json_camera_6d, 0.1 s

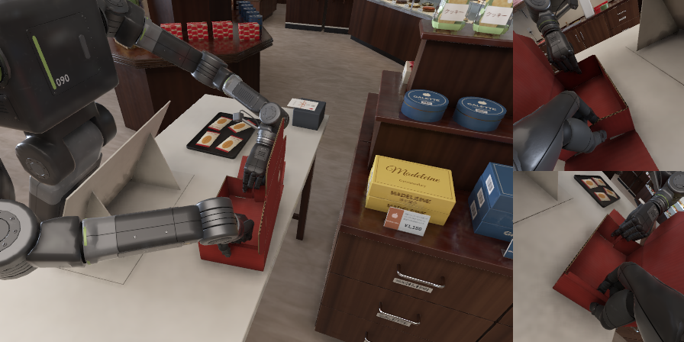R -65 187 753, -1 82 58, 22 -56 80, 0, tips 15 37 122, 17 56 121, 6 45 63, -10 43 56, -22 42 51. L -30 48 940, -25 79 56, 19 -53 83, 0, tips 14 -40 124, 16 -53 126, 6 -45 63, -11 -41 63, -20 -39 54. Base. Camera 1470, 1 -78 -62
{"right": {"position": [-0.065, 0.187, 0.753], "rotation": [-0.976, -0.134, 0.171, 0.217, -0.560, 0.799], "gripper": 0.000, "thumb": [0.015, 0.037, 0.122], "index": [0.017, 0.056, 0.121], "middle": [0.006, 0.045, 0.063], "ring": [-0.010, 0.043, 0.056], "little": [-0.022, 0.042, 0.051]}, "left": {"position": [-0.030, 0.048, 0.940], "rotation": [-0.949, -0.314, 0.015, 0.188, -0.531, 0.826], "gripper": 0.000, "thumb": [0.014, -0.040, 0.124], "index": [0.016, -0.053, 0.126], "middle": [0.006, -0.045, 0.063], "ring": [-0.011, -0.041, 0.063], "little": [-0.020, -0.039, 0.054]}, "base": [0.000, 0.000, 0.000]}

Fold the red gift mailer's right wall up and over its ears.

{"right": {"position": [-0.066, 0.199, 0.765], "rotation": [-0.977, -0.135, 0.166, 0.213, -0.560, 0.801], "gripper": 0.000, "thumb": [0.021, 0.075, 0.101], "index": [0.022, 0.031, 0.107], "middle": [0.006, 0.045, 0.063], "ring": [-0.010, 0.043, 0.056], "little": [-0.021, 0.041, 0.052]}, "left": {"position": [-0.034, 0.052, 0.946], "rotation": [-0.943, -0.332, 0.001, 0.190, -0.538, 0.821], "gripper": 0.000, "thumb": [0.015, -0.052, 0.120], "index": [0.018, -0.039, 0.121], "middle": [0.006, -0.045, 0.063], "ring": [-0.010, -0.041, 0.063], "little": [-0.019, -0.040, 0.054]}, "base": [0.000, 0.000, 0.000]}
